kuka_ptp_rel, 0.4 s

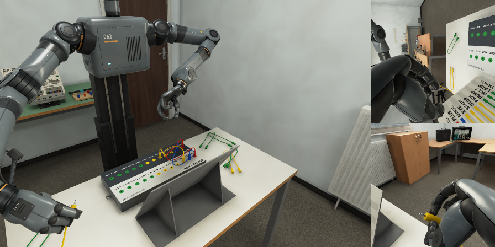R joints 39 52 -18 44 108 -71 -31, 634 -412 301, -13 61 -78, 96 28 5, 1, tips 18 33 107, 25 56 109, 6 45 65, -13 42 58. L joints 36 82 -78 142 27 -11 -35, 405 53 344, 67 -32 -67, 43 90 0, 24, tips 17 -26 123, 25 -67 124, 6 -67 125, -13 -40 67. Torso joints 899. Base. Camera 1104 -448 763, -68 57 -46, 63 77 2

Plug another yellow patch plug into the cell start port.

R: PTP_REL {A1 -2.11, A2 1.33, A3 2.72, A4 3.06, A5 3.26, A6 -2.08, A7 1.61}
R: GRIP(0.0)
L: PTP_REL {A1 -0.05, A2 -0.05, A3 0.04, A4 0.02, A5 -0.06, A6 -0.07, A7 0.02}
L: GRIP(24.3)
